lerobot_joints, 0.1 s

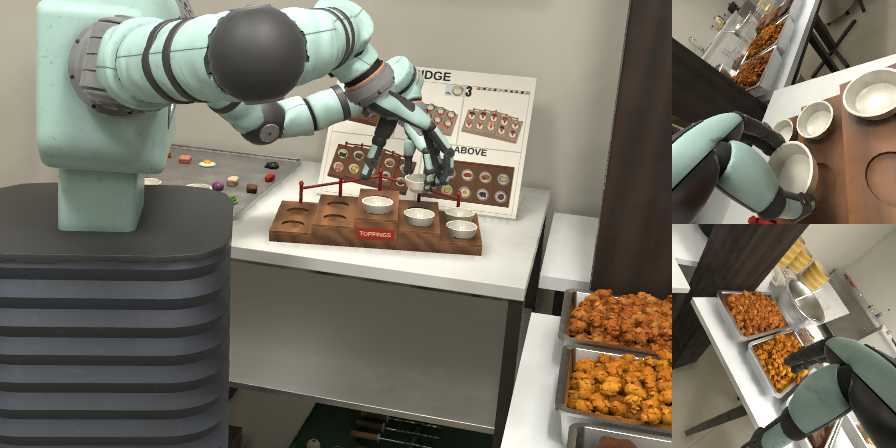R joints 82 84 -67 141 -143 92 -126, 390 -210 284, 0 0 -100, 100 0 0, 81, tips 13 -10 103, 18 89 104, 3 89 105. L joints 34 31 16 70 97 -120 -26, 517 371 98, 0 -1 -100, -49 87 0, 46, tips 13 -10 104, 18 -69 105, 4 -69 105. Torso joints 326. Base. Camera 187 -1416 641, 9 94 -33, 100 -8 4
{"right_j1.pos": 81.7, "right_j2.pos": 83.8, "right_j3.pos": -67.0, "right_j4.pos": 141.5, "right_j5.pos": -142.6, "right_j6.pos": 92.3, "right_j7.pos": -125.8, "right_grip.pos": 100, "right_thumb_x.pos": 12.6, "right_thumb_y.pos": -10.3, "right_thumb_z.pos": 103.3, "right_index_x.pos": 17.8, "right_index_y.pos": 89.0, "right_index_z.pos": 104.3, "right_middle_x.pos": 3.4, "right_middle_y.pos": 89.5, "right_middle_z.pos": 105.3, "left_j1.pos": 33.9, "left_j2.pos": 31.2, "left_j3.pos": 16.2, "left_j4.pos": 70.4, "left_j5.pos": 97.3, "left_j6.pos": -119.6, "left_j7.pos": -26.0, "left_grip.pos": 57, "left_thumb_x.pos": 13.0, "left_thumb_y.pos": -10.1, "left_thumb_z.pos": 104.4, "left_index_x.pos": 17.8, "left_index_y.pos": -68.9, "left_index_z.pos": 105.5, "left_middle_x.pos": 3.7, "left_middle_y.pos": -68.6, "left_middle_z.pos": 105.2, "t1.pos": 325.5, "forward.pos": 0.0, "left.pos": 0.0, "turn_left.pos": 0.0}

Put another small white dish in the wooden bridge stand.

{"right_j1.pos": 81.8, "right_j2.pos": 83.9, "right_j3.pos": -66.9, "right_j4.pos": 141.5, "right_j5.pos": -142.4, "right_j6.pos": 92.3, "right_j7.pos": -125.8, "right_grip.pos": 100, "right_thumb_x.pos": 12.6, "right_thumb_y.pos": -10.2, "right_thumb_z.pos": 103.3, "right_index_x.pos": 17.8, "right_index_y.pos": 89.0, "right_index_z.pos": 104.3, "right_middle_x.pos": 3.4, "right_middle_y.pos": 89.4, "right_middle_z.pos": 105.3, "left_j1.pos": 33.3, "left_j2.pos": 29.4, "left_j3.pos": 17.0, "left_j4.pos": 68.6, "left_j5.pos": 93.5, "left_j6.pos": -116.8, "left_j7.pos": -30.2, "left_grip.pos": 39, "left_thumb_x.pos": 13.6, "left_thumb_y.pos": -20.9, "left_thumb_z.pos": 103.5, "left_index_x.pos": 17.9, "left_index_y.pos": -62.5, "left_index_z.pos": 104.8, "left_middle_x.pos": 4.0, "left_middle_y.pos": -64.4, "left_middle_z.pos": 104.3, "t1.pos": 325.0, "forward.pos": 0.0, "left.pos": 0.0, "turn_left.pos": 0.0}
